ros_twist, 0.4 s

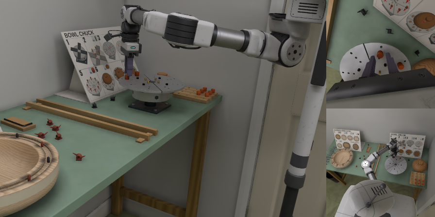R 805 28 135, 0 0 -100, 70 -72 0, 30. Base. Camera 92 1239 468, 39 -86 -32, -90 -44 8

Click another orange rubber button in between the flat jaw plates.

twist: {linear: {x: -0.118, y: -0.161, z: 0.026}, angular: {x: 0.00, y: 0.00, z: 0.00}}
gripper: {position: 0.030}
cmd_vel: {linear: {x: 0.000, y: 0.000}, angular: {z: 0.000}}
